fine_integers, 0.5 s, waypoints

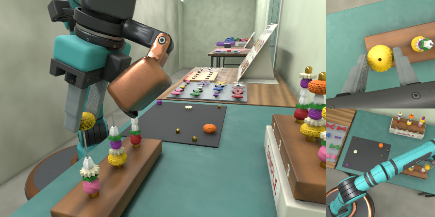R 409 -680 181, -37 6 -93, 16 99 0, 38. Camera 582 -982 301, -15 93 -32, 99 15 -4
40910,-68008,18133,-2203,-27502,-415,3780

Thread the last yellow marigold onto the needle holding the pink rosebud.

40878,-68029,13650,-2179,-27497,-421,3505
